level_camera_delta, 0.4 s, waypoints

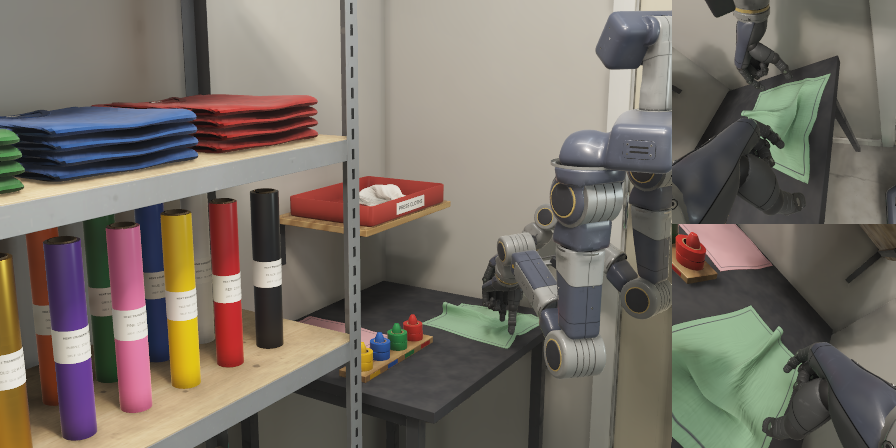R 420 662 2065, 1 100 3, -90 0 43, 46, tips 15 5 125, 15 88 125, 6 44 74, -10 40 66, -21 39 59. L 389 669 1862, 0 100 0, 6 0 -100, 45, tips 15 -6 125, 15 -88 125, 6 -44 74, -10 -40 66, -22 -39 60. Base. Camera 1490, 0 22 97, 100 2 0

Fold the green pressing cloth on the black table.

R427499510509449498499t500500500i500500500m500500500r500500500l500500500 L501492504500532500499t500499500i500500500m500500500r500500500l501500500 B500500500
